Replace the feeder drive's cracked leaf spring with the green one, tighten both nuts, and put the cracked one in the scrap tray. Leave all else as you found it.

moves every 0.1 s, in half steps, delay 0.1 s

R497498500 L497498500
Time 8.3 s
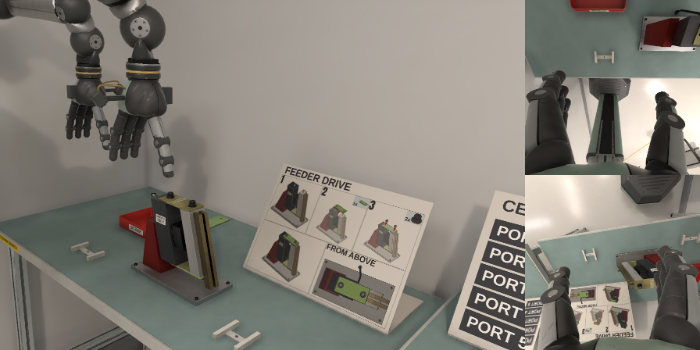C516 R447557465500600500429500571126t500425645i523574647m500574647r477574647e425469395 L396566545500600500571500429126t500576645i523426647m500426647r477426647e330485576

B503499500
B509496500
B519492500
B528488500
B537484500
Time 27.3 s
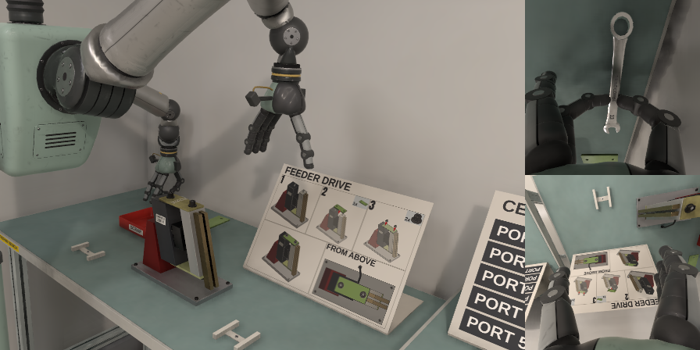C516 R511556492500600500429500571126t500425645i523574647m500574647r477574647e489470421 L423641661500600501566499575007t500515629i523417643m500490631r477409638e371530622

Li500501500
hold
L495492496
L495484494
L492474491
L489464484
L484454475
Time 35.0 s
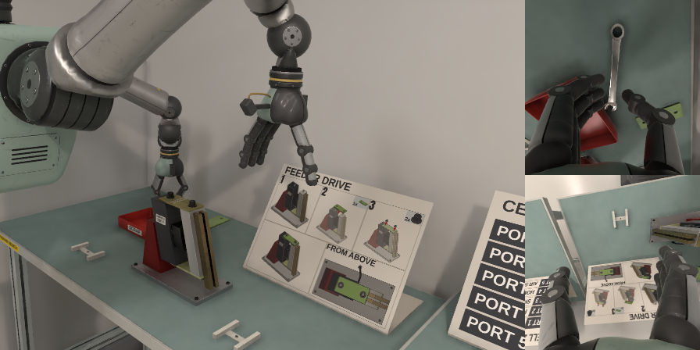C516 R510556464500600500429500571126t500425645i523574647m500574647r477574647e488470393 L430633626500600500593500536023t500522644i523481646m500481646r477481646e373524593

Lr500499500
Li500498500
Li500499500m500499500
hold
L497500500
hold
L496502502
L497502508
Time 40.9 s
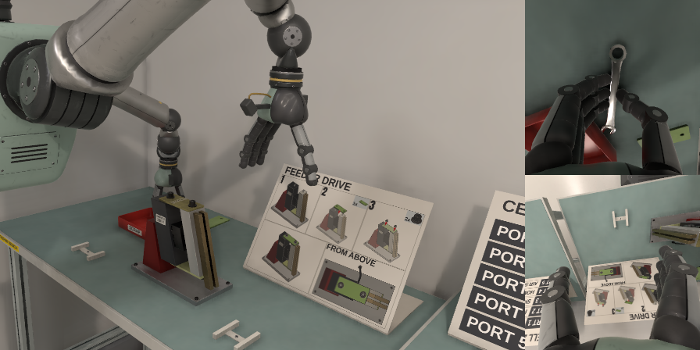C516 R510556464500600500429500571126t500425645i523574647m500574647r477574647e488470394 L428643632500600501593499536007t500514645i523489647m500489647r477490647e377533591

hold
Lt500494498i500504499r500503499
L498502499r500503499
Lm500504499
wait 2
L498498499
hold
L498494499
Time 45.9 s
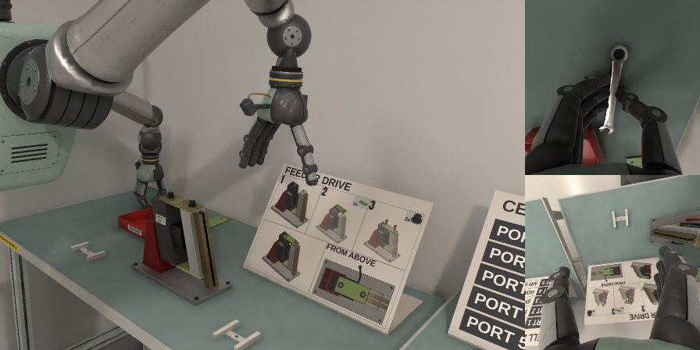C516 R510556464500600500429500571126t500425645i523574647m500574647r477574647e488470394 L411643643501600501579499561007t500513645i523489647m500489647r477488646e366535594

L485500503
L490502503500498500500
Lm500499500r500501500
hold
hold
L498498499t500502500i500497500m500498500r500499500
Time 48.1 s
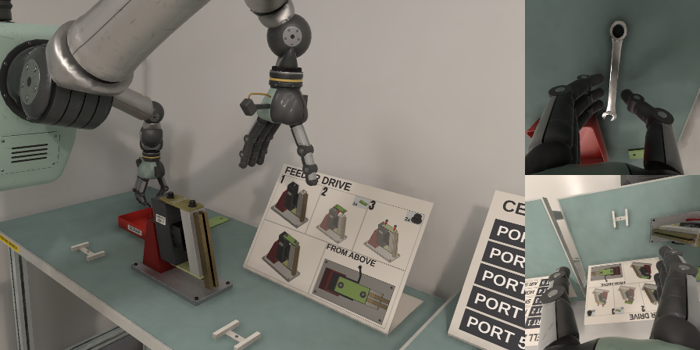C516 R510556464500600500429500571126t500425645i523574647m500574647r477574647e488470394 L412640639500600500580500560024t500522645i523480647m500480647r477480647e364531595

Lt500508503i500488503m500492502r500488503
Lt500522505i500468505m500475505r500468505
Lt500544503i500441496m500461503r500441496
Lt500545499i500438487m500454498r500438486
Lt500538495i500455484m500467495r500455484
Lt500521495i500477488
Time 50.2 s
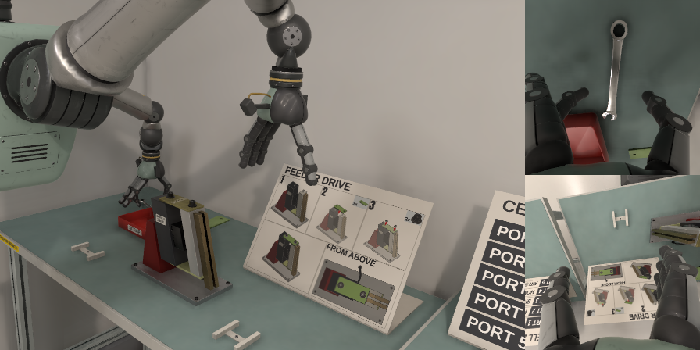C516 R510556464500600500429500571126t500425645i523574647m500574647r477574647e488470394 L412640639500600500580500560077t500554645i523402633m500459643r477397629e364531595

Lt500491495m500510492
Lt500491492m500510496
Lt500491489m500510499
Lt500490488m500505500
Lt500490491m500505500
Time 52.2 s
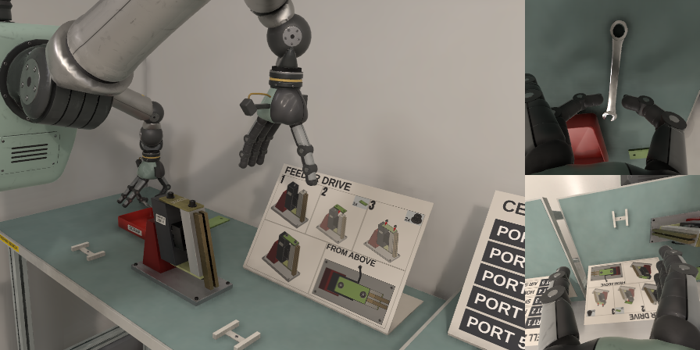C516 R510556464500600500429500571126t500425645i523574647m500574647r477574647e488470394 L412640639500600500580500560024t500522629i523398629m500480630r477397629e364532595

L500502497
L501500498
hold
L498500499
hold
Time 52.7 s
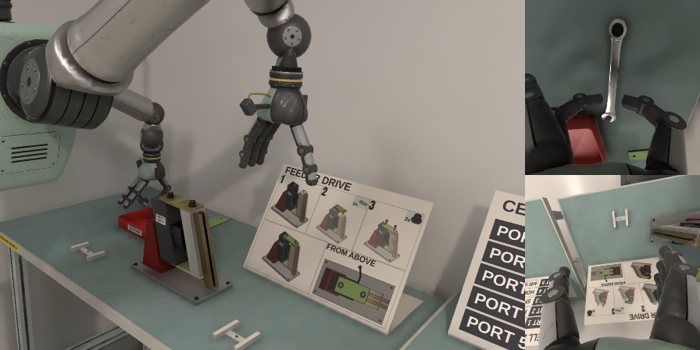C516 R510556464500600500429500571126t500425645i523574647m500574647r477574647e488470394 L413641639500600500580500560024t500522629i523398629m500480630r477398629e365532595

L500500497
L500500497
L498500499501500498500
L498500499
L498502499
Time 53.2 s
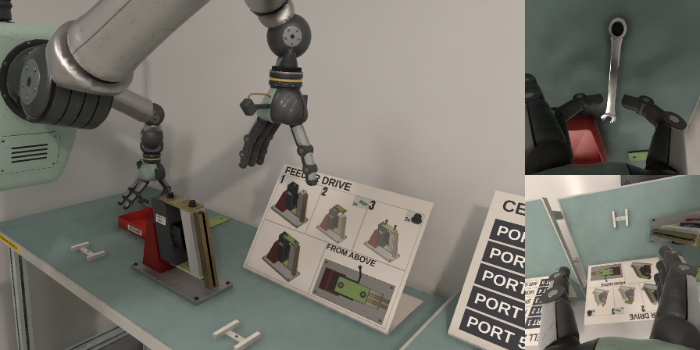C516 R510556464500600500429500571126t500425645i523574647m500574647r477574647e488470394 L413642639500600500580500560024t500522629i523398629m500480630r477398629e365533595

L498502499
L497502500
hold
hold
hold
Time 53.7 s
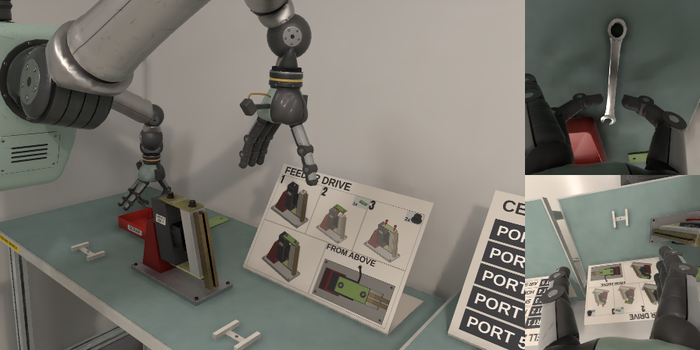C516 R510556464500600500429500571126t500425645i523574647m500574647r477574647e488470394 L413643640500600500580499560024t500522629i523398629m500480630r477398629e365533595

hold
L498500499
L498502496499500502500
L498504496
L498508496498502503500
L497510498
L498510496498500503500
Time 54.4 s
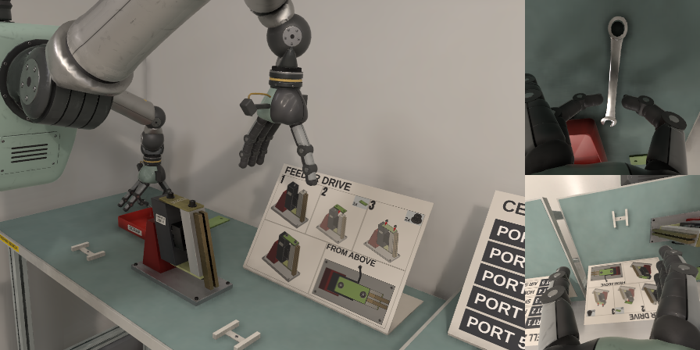C516 R510556464500600500429500571126t500425645i523574647m500574647r477574647e488470394 L413644639499600499580502560024t500522629i523398629m500480630r477398629e367534594

L497508498
L498506499500500503500
L497506500500500503500
L498504499499500502500
L498502499
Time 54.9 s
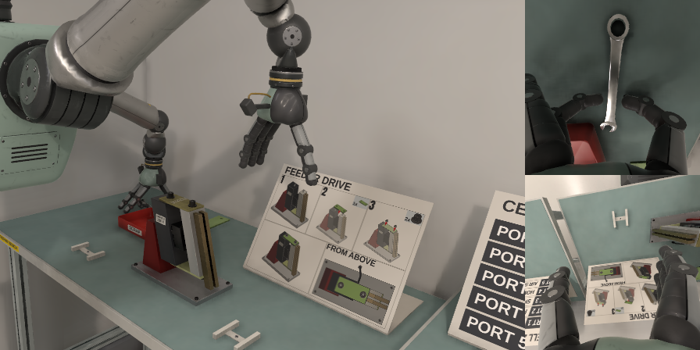C516 R510556464500600500429500571126t500425645i523574647m500574647r477574647e488470394 L413647639496600498580504560024t500522629i523398629m500480630r477398629e371537592

hold
hold
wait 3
L497500498
L497502498
L497504498
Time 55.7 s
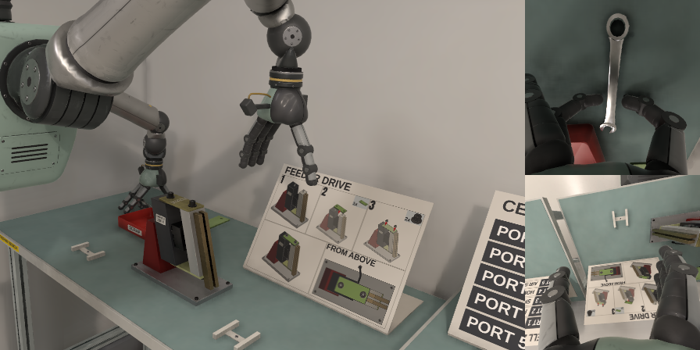C516 R510556464500600500429500571126t500425645i523574647m500574647r477574647e488470393 L413647639496600497580505560024t500522629i523398629m500480630r477398629e373538592

L497504498
L497504498
hold
Lt500501501
L495504496t500501502
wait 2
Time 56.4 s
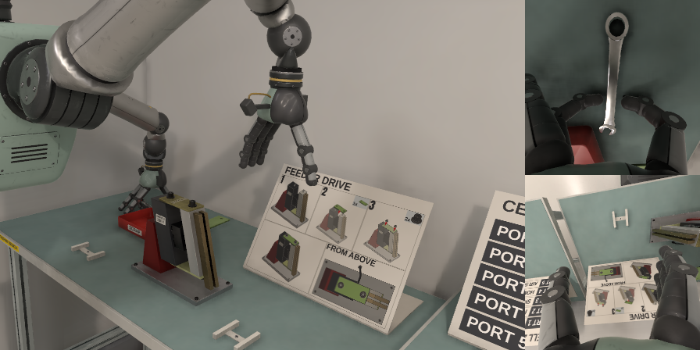C516 R510556464500600500429500571126t500425645i523574647m500574647r477574647e488470394 L413648640497600498580504560023t500521628i523398629m500480630r477398629e373539591

hold
Lt500502503
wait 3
L495504496500500500500
L495502496501500498500t500503503
L495502496501500498500
hold
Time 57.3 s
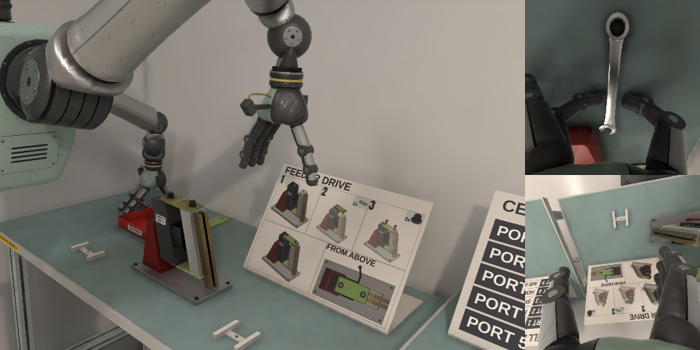C516 R510557464500600500429500571126t500425645i523574647m500574647r477574647e488470394 L413648640498600499580503560024t500521629i523398629m500480630r477398629e371538592

hold
L497502498500500500500
hold
hold
Lt500500501m500501501
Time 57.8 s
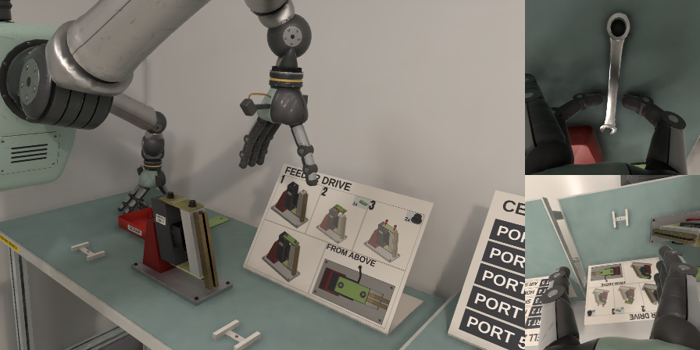C516 R510556464500600500429500571126t500425645i523574647m500574647r477574647e488470394 L413648639498600499580502560024t500522629i523398629m500480630r477398629e370538593

Lt500495500m500505501
Lm500505500
Lm500505500
Lt500496500m500506500
hold
Lt500497500m500500499
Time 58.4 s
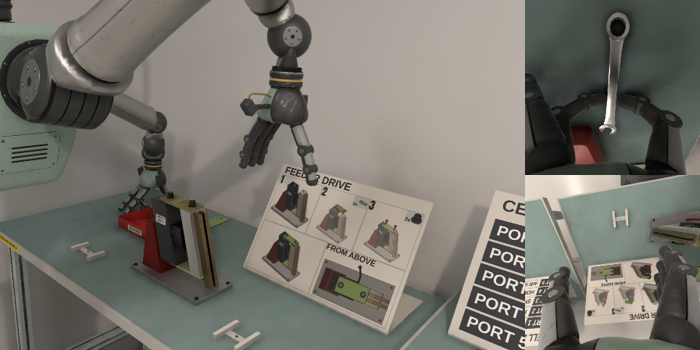C516 R510556464500600500429500571126t500425645i523574647m500574647r477574647e488470394 L413648640498600499580502560013t500517629i523398629m500486631r477398629e370538593

Lt500496500
Lt500496500
L495504496t500496499m500499500
Lt500496500
Lt500501500
Lt500499499i500501500m500503499
L495504496t500499499i500503503m500505498r500503503
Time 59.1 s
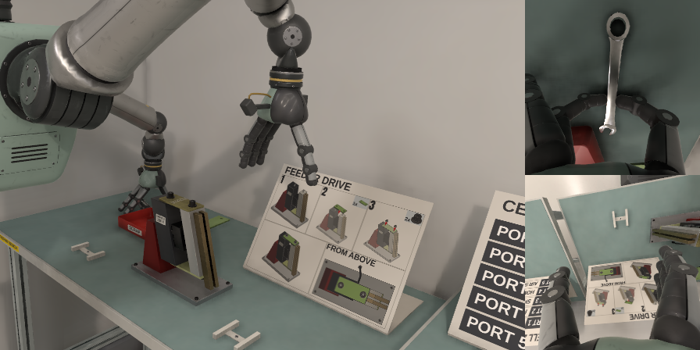C516 R510556464500600500429500571126t500425645i523574647m500574647r477574647e488470394 L413648640498600499580502560010t500513629i523398629m500485630r477398629e370538593

Lt500498499i500505505r500505504
L495504496i500506505r500506505
hold
L497506498i500505503r500506504
Li500505504
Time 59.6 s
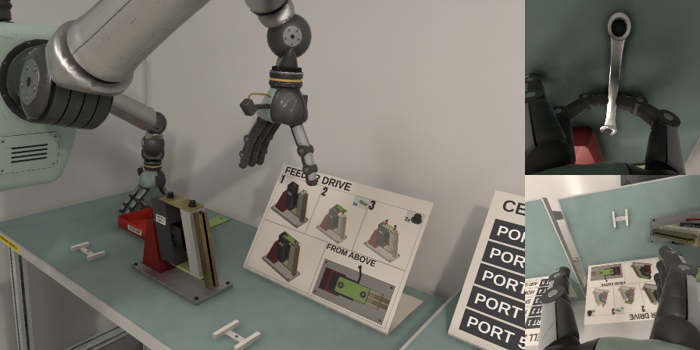C516 R510556464500600500429500571126t500425645i523574647m500574647r477574647e488470394 L413648639498600499580502560009t500514628i523402633m500487630r477402633e370538593

L497504498i500506505r500506504
Li500507505r500507505
Li500504503
Li500501501
Li500503502r500506504
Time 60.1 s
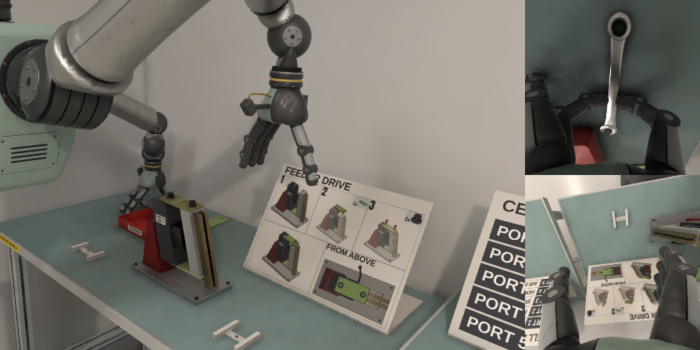C516 R510556464500600500429500571126t500425645i523574647m500574647r477574647e488470394 L412648639497600498580503560009t500514628i523404635m500487630r477404635e371538592

hold
Li500502501
Li500504503r500506504
hold
Li500506504
Li500504503
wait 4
L497498500501500498500
L497496500
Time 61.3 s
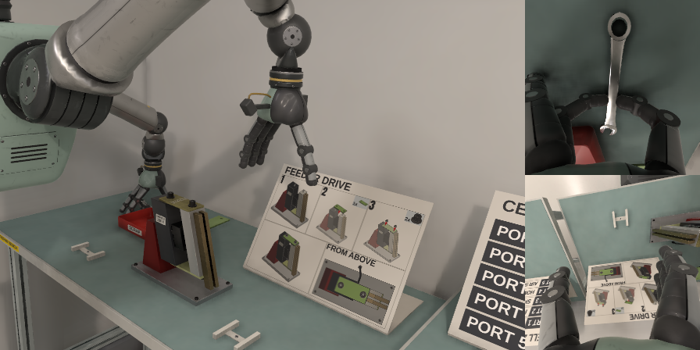C516 R510556464500600500429500571126t500425645i523574647m500574647r477574647e488470394 L412648639497600498580504560009t500514628i523405635m500487630r477405635e371538592

L497492500t500497499
L498488499i500502501r500505503
L498484499t500497499i500502501m500504498r500504503
L500484497t500497499i500503502m500505498r500504503
L500486497t500496498i500505503m500506497r500505503
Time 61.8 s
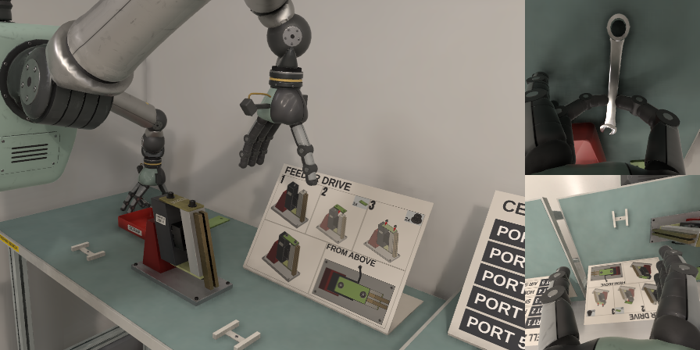C516 R510556464500600500429500571126t500425645i523574647m500574647r477574647e488470394 L412646639497600499580503560008t500513628i523408638m500487630r477411639e369536593

L498486499i500507504m500507497r500506503
Lt500495498m500508496r500505503
Li500506503r500506503
Li500506503
Li500506503r500504502
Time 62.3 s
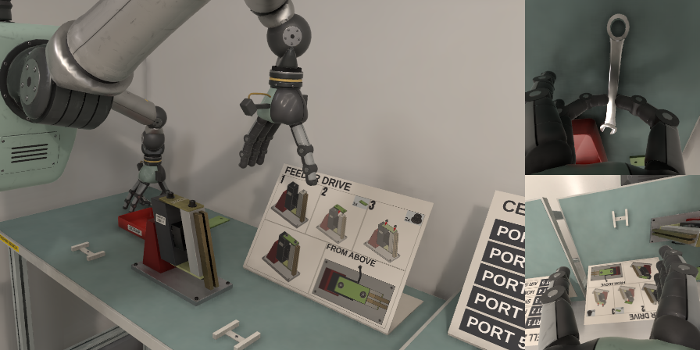C516 R510556464500600500429500571126t500425645i523574647m500574647r477574647e488470393 L412644639498600499580503560007t500513629i523416642m500487630r477419643e368535594

hold
L493498502
L487496507
L471496515498502499500
L457494520
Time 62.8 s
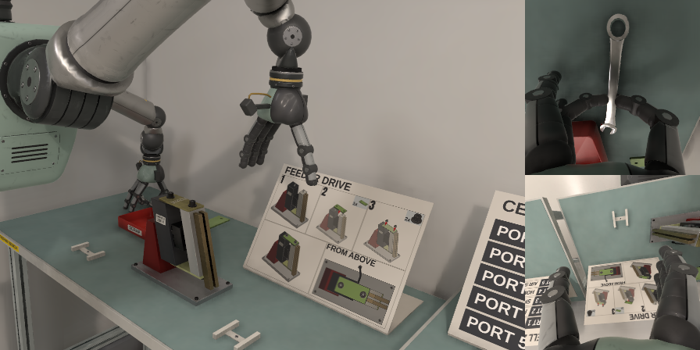C516 R510556464500600500429500571126t500425645i523574647m500574647r477574647e488470393 L411644641498600499580503560007t500512629i523421645m500487630r477421645e368535594

L447498520501504498500
L444500510501504498500
L448500492
L458496475
L455496460
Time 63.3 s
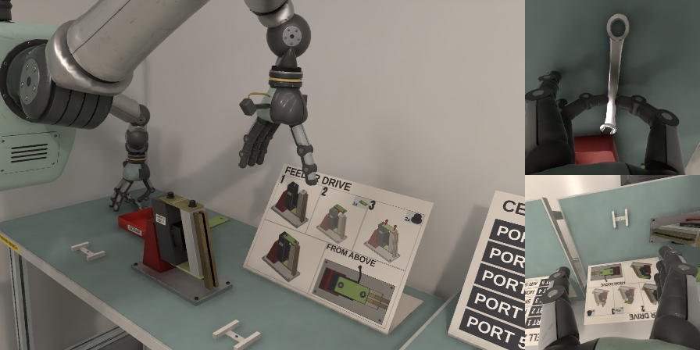C516 R510556464500600500429500571126t500425645i523574647m500574647r477574647e488470393 L397644643499600499582502558007t500512629i523421645m500487630r477421645e356533597

L448496452
L439496445
L439496445
L439500445
L446500448
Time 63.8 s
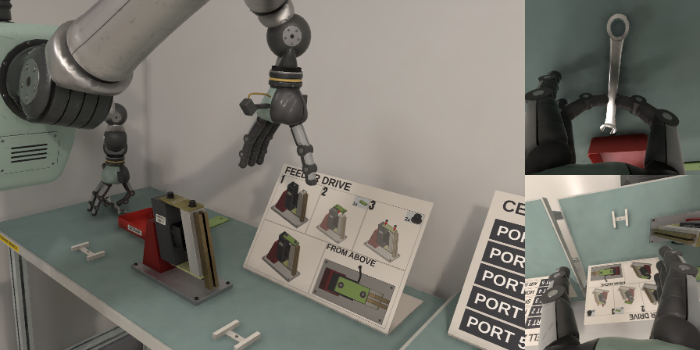C516 R510556464500600500429500571126t500425645i523574647m500574647r477574647e488470394 L383643629499600499582502558007t500512629i523421645m500487630r477421645e334529598

L452498448
L456494448497498500500
L461496442497496500500e456492488
L467498434500494500500
L477494429500494500500
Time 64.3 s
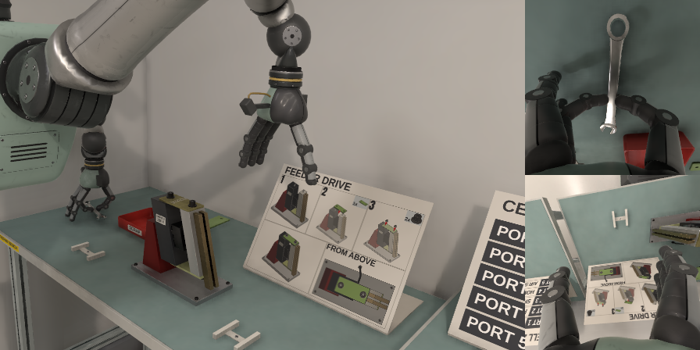C516 R510556464500600500429500571126t500425645i523574647m500574647r477574647e488469394 L371643615499600498580502559007t500512629i523421645m500487630r477421645e318527594

L482490425499494502500
L490490424500494500500
L495494422500494500500
L499494426500494500500
L506494431497494500500
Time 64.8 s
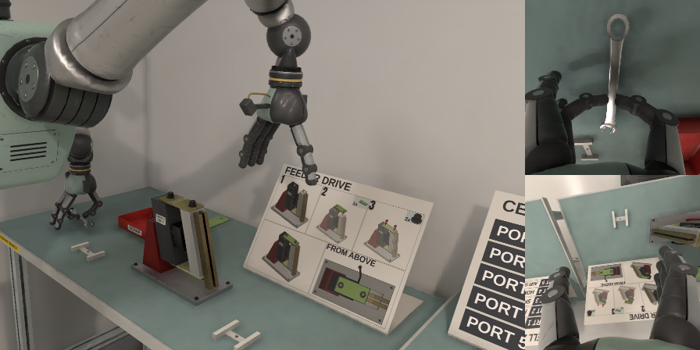C516 R510556464500600500429500571126t500425645i523574647m500574647r477574647e488469394 L368642594499600499577502564007t500512629i523421645m500487630r477421645e309527591

L511496437497494500500
L514498440500494500500e521502509
L518498438500492500500
L523498434500492500500
L526498434500494500500
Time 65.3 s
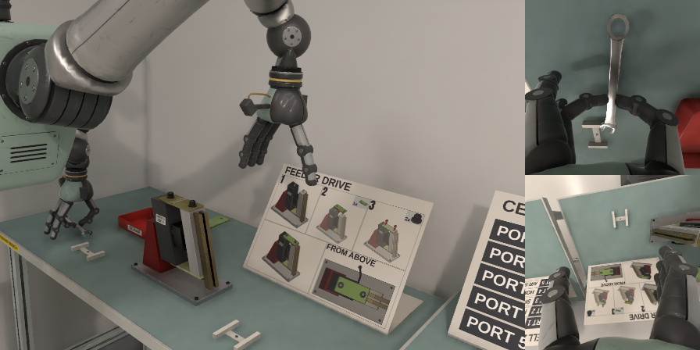C516 R510556464500600500429500571126t500425645i523574647m500574647r477574647e488470394 L372641577499600498572502569007t500512629i523421645m500487630r477421645e312528592

L530498432500494500500
L536496437500492500500
L539496439500492500500e573510516
L538496451500494500500
L532498459498496499500
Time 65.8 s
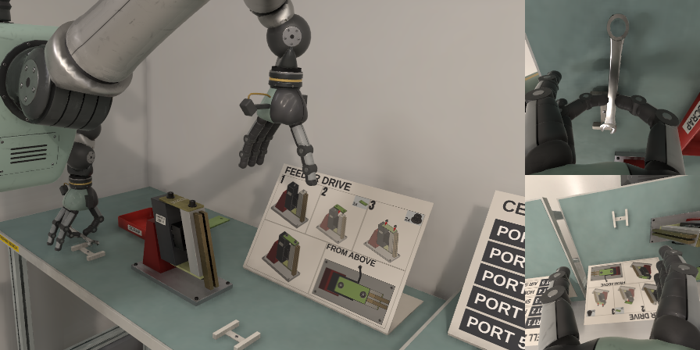C516 R510557464500600500429500570126t500425645i523574647m500574647r477574647e488470394 L381641561499600498568502574007t500512629i523421645m500487630r477421645e327532596

L522500472
L512500484500498500500
hold
hold
hold
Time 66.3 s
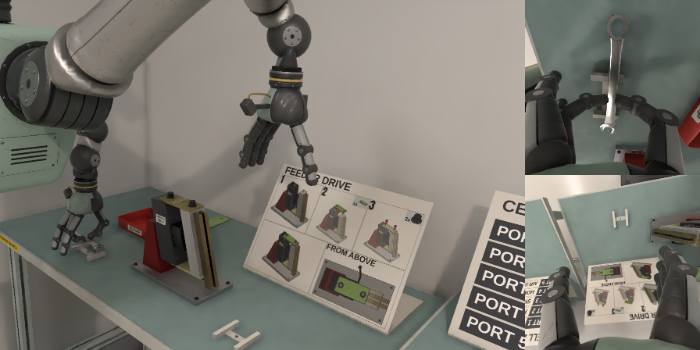C516 R510556464500600500429500571126t500425645i523574647m500574647r477574647e488470394 L386641556499600498566502575007t500512629i523421645m500487630r477421645e337533597

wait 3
L500498497
L499500494
L499500492
L497500490499500502500
L499502489
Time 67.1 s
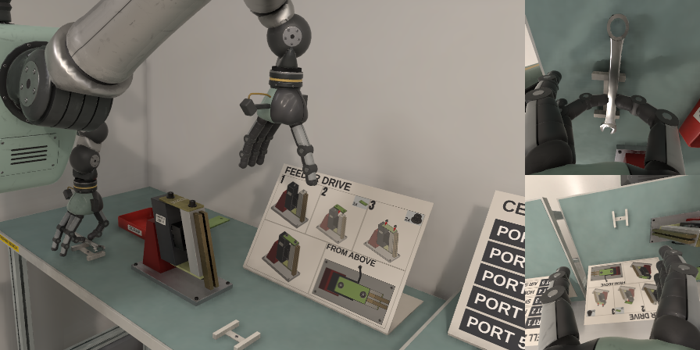C516 R510556464500600500429500571126t500425645i523574647m500574647r477574647e488470394 L386641555499600498566503575007t500512629i523421645m500487630r477421645e337534597

L500504487
L500504490499500502500
L502506491
L502508494
L500510497
